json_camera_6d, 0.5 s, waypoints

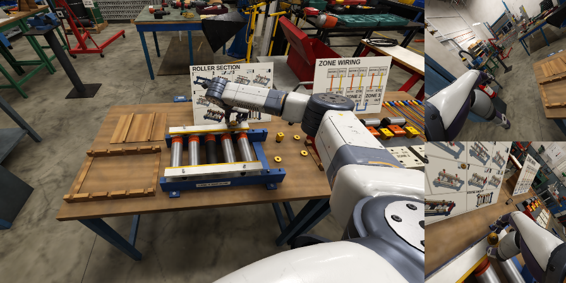R 95 -84 795, 0 69 72, 81 -42 40, 39, tips 15 20 124, 24 74 125, 7 74 125, -10 41 66, -22 39 60. L -530 51 182, -19 35 92, 41 88 -25, 96, tips 15 12 123, 21 -106 124, 4 -106 125, -13 -107 122, -28 -104 102. Base. Camera 652, 0 -69 -72
{"right": {"position": [0.095, -0.084, 0.795], "rotation": [-0.580, -0.590, 0.562, 0.815, -0.421, 0.399], "gripper": 0.039, "thumb": [0.015, 0.020, 0.124], "index": [0.024, 0.074, 0.125], "middle": [0.007, 0.074, 0.125], "ring": [-0.010, 0.041, 0.066], "little": [-0.022, 0.039, 0.060]}, "left": {"position": [-0.530, 0.051, 0.182], "rotation": [0.892, -0.328, 0.311, 0.410, 0.877, -0.251], "gripper": 0.096, "thumb": [0.015, 0.012, 0.123], "index": [0.021, -0.106, 0.124], "middle": [0.004, -0.106, 0.125], "ring": [-0.013, -0.107, 0.122], "little": [-0.028, -0.104, 0.102]}, "base": [0.000, 0.000, 0.000]}

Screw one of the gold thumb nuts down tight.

{"right": {"position": [0.095, -0.084, 0.794], "rotation": [-0.997, 0.055, -0.052, -0.075, -0.723, 0.687], "gripper": 0.039, "thumb": [0.015, 0.019, 0.124], "index": [0.024, 0.074, 0.125], "middle": [0.007, 0.074, 0.125], "ring": [-0.010, 0.041, 0.066], "little": [-0.021, 0.039, 0.060]}, "left": {"position": [-0.530, 0.051, 0.182], "rotation": [0.892, -0.328, 0.312, 0.411, 0.877, -0.251], "gripper": 0.096, "thumb": [0.015, 0.012, 0.123], "index": [0.021, -0.106, 0.124], "middle": [0.004, -0.106, 0.125], "ring": [-0.013, -0.107, 0.122], "little": [-0.028, -0.104, 0.102]}, "base": [0.000, 0.000, 0.000]}
